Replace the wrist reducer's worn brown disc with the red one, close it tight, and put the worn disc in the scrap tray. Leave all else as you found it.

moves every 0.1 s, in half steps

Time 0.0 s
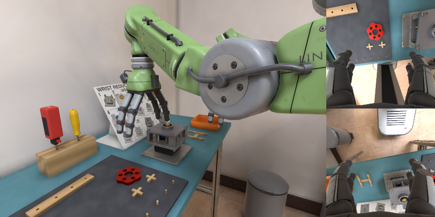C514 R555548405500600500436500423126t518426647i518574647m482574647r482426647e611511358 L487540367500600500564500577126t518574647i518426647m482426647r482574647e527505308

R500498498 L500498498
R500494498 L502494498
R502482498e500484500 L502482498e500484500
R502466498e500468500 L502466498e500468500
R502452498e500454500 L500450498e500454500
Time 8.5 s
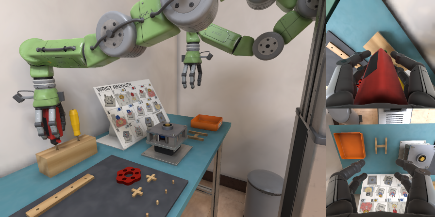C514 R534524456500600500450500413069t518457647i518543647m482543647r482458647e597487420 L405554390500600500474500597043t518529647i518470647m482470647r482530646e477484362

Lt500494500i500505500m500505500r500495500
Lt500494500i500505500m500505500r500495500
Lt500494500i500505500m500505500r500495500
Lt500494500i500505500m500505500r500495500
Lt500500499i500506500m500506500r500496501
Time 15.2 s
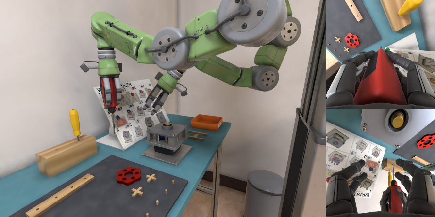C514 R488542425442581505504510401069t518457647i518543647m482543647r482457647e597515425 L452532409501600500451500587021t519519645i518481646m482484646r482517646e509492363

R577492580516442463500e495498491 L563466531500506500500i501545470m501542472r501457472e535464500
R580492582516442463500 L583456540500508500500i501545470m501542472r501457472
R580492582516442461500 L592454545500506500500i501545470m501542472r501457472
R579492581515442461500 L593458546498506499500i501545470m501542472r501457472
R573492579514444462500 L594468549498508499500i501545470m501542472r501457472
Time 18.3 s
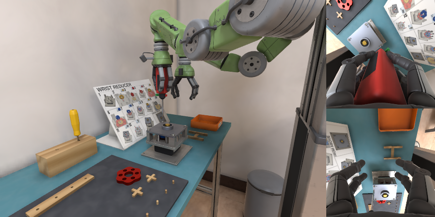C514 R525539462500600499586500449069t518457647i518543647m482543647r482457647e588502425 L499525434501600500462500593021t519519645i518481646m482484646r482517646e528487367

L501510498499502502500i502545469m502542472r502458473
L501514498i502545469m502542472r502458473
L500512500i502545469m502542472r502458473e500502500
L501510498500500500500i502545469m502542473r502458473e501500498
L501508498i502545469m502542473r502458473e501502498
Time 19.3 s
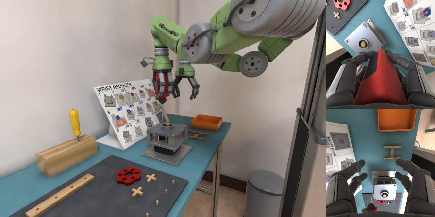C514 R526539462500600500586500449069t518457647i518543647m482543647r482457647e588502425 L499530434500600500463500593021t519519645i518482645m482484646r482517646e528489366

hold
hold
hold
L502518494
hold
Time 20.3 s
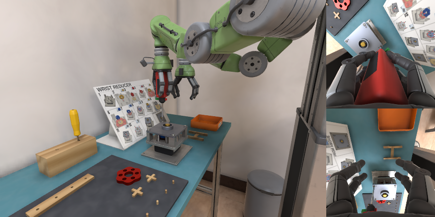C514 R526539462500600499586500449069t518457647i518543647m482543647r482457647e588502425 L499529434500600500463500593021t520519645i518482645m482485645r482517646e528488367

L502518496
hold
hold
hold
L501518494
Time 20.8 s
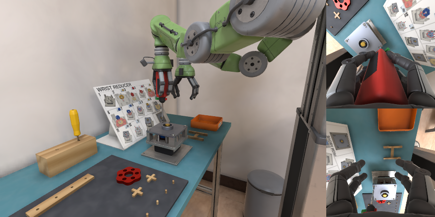C514 R526539462500600500586500449069t518457647i518543647m482543647r482457647e588502425 L499529434500600500463500593021t520519645i518482645m482485645r482517646e528488367

hold
hold
hold
hold
hold
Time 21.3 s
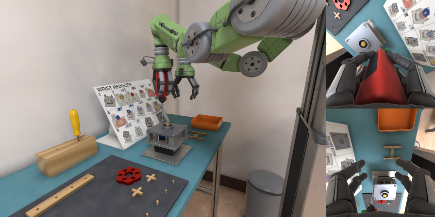C514 R526539462500600500586500449069t518457647i518543647m482543647r482457647e588502425 L499529434500600500463500593021t520519645i518482645m482485645r482517646e528488367

L500520496
hold
hold
hold
hold
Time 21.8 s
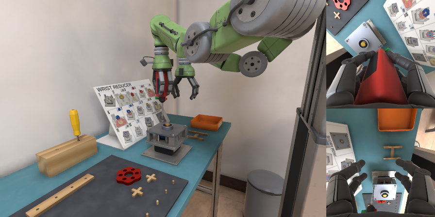C514 R526539462500600499586500449069t518457647i518543647m482543647r482457647e588502425 L499529434500600500463500593021t520519645i518482645m482485645r482517646e528488367

hold
hold
hold
hold
hold
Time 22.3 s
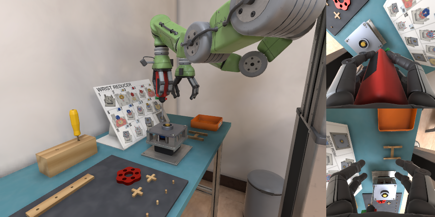C514 R526539462500600499586500449069t518457647i518543647m482543647r482457647e588502425 L499529434500600500463500593021t520519645i518482645m482485645r482517646e528488367

hold
L502508496
L501498498
L501492498
L503484497
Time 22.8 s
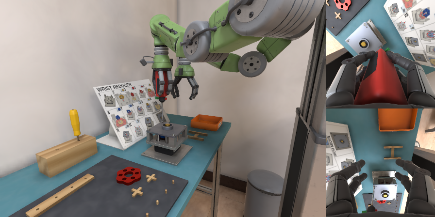C514 R525539462500600499586500449069t518457647i518543647m482543647r482457647e588502425 L499529434501600499463501593021t520519645i518482646m482485645r482517646e528488367

L506478496
L510476491
L528484481
L547492470
L567498459
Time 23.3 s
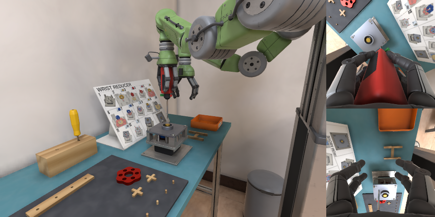C514 R525539462500600499586500449069t518457647i518543647m482543647r482457647e588502425 L504525431500600500463501593021t520519645i518482646m482485645r482517646e531486363

L579500453
L579500453
L567502459
L544508473
L523514488
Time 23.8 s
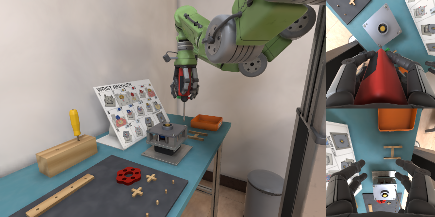C514 R526539462500600499586500449069t518457647i518543647m482543647r482457647e588502425 L521526421500600500463500593021t520519645i518482646m482485645r482517646e538488350

L508512497
hold
L501498498
hold
hold
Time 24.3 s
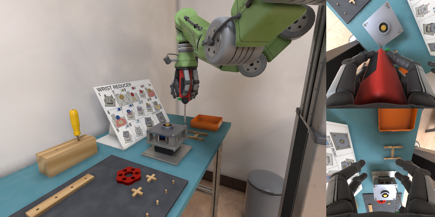C514 R525539462500600499586500449069t518457647i518543647m482543647r482457647e588502425 L522527420501600499463501593021t520519645i518482646m482485645r482517646e538489350

hold
hold
L501502498
L503506497
L503508497502502501500
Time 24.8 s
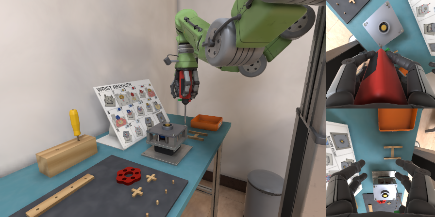C514 R525539462500600499586500449069t518457647i518543647m482543647r482457647e588502425 L522528420501600499463501593021t520519645i518482646m482485645r482517646e538490349

L502510496
L502516496
L502520496
L502520496
hold
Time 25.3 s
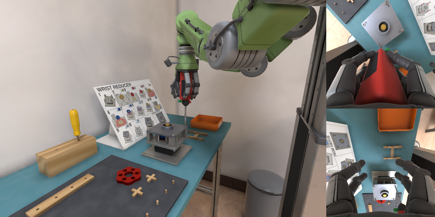C514 R526539462500600500586500449069t518457647i518543647m482543647r482457647e588502425 L522530420500600501464499593021t520519645i518482645m482485645r482517646e538492349

hold
hold
hold
hold
hold
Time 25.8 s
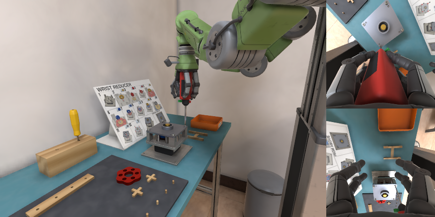C514 R526539462500600500586500449069t518457647i518543647m482543647r482457647e588502425 L522529420500600500464500593021t520519645i518482645m482485645r482517646e538492349

hold
L500520496
hold
L499520497
hold
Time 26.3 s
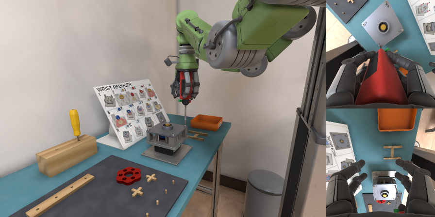C514 R526539462500600500586500449069t518457647i518543647m482543647r482457647e588502425 L522529420500600500464500593021t520519645i518482645m482485645r482517646e538491349

hold
hold
hold
L500518496
hold
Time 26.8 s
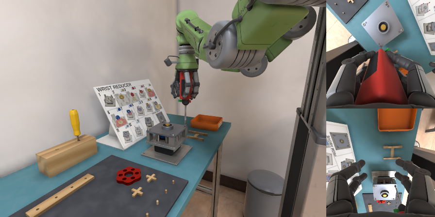C514 R526539462500600500586500449069t518457647i518543647m482543647r482457647e588502425 L522529420500600500464500593021t520519645i518482645m482485645r482517646e538491349

hold
hold
hold
hold
L500520496
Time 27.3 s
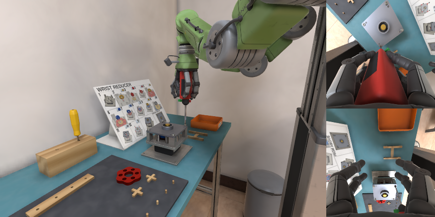C514 R526539462500600500586500449069t518457647i518543647m482543647r482457647e588502425 L522529420500600500464500593021t520519645i518482645m482485645r482517646e538491349

hold
hold
hold
hold
hold
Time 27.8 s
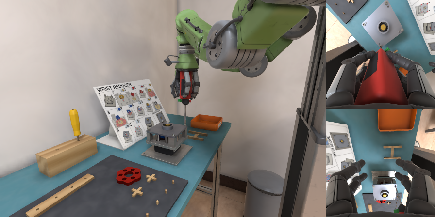C514 R526539462500600500586500449069t518457647i518543647m482543647r482457647e588502425 L522529420500600501464500593021t520519645i518482645m482485645r482517646e538491349

hold
hold
hold
hold
hold
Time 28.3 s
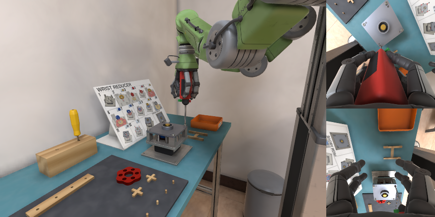C514 R526539462500600500586500449069t518457647i518543647m482543647r482457647e588502425 L522529420500600501464500593021t520519645i518482645m482485645r482517646e538491349

L501510498
L501498498
L499492497
L497484497
L498478495
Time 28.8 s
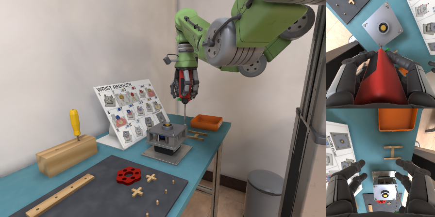C514 R525539462500600499586500449069t518457647i518543647m482543647r482457647e588502425 L522527420500600500464500593021t520519645i518482646m482485645r482517646e538490349

L498478490
L489486474
L476494453
L462498430e510504452
L455498418e516508448
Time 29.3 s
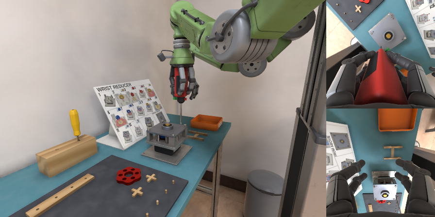C514 R525539462500600499586500449069t518457647i518543647m482543647r482457647e588502425 L515525409501600500464500593021t520519645i518482646m482485645r482517646e539488342

L456500420e518504453
L463502432
L478508456
L490514478
L498512495
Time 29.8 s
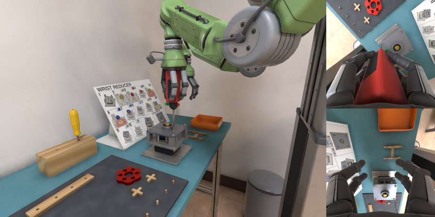C514 R525539462500600499586500449069t518457647i518543647m482543647r482457647e588502425 L508527397501600500464500593021t520519645i518482646m482485645r482517646e543490333

R502500501
hold
hold
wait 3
L502500496
L502504496
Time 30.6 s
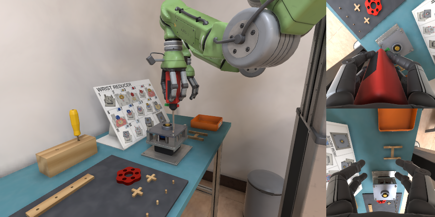C514 R525539462500600499586500449069t518457647i518543647m482543647r482457647e588502425 L508528397500600500464500593021t520519645i518482646m482485645r482517646e543491333

L502508496
L503510499
L503518499
L503520499
L502520496
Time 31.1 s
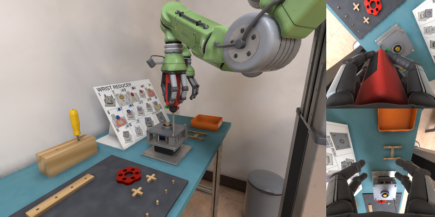C514 R526539462500600500586500449069t518457647i518543647m482543647r482457647e588502425 L509530397500600500464500593021t520519645i518482645m482485645r482517646e543493333

hold
L499520497
hold
hold
hold
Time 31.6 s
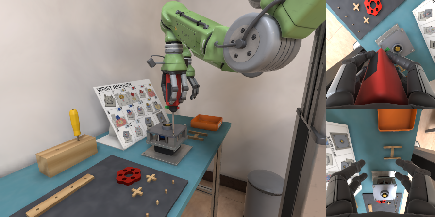C514 R526539462500600500586500449069t518457647i518543647m482543647r482457647e588502425 L509529397500600500464500593021t520519645i518482645m482485645r482517646e543493333

L502520496
hold
hold
L500520496
hold
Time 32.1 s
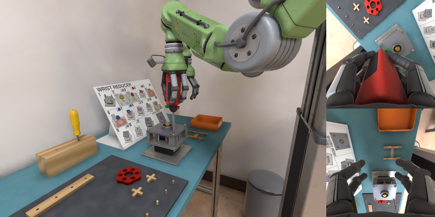C514 R526539462500600500586500449069t518457647i518543647m482543647r482457647e588502425 L509529397500600500464500593021t520519645i518482645m482485645r482517646e543492333

hold
hold
hold
hold
L499522497
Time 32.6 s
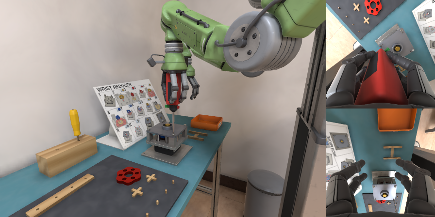C514 R526539462500600500586500449069t518457647i518543647m482543647r482457647e588502425 L509529397500600500464500593021t520519645i518482645m482485645r482517646e543492333

hold
L500522496
hold
L500522496
hold
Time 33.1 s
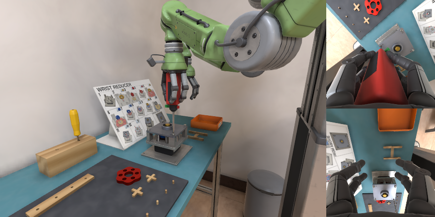C514 R526539462500600500586500449069t518457647i518543647m482543647r482457647e588502425 L509529397500600500464500593021t520519645i518482645m482485645r482517646e543492333

hold
hold
L501520498
hold
hold
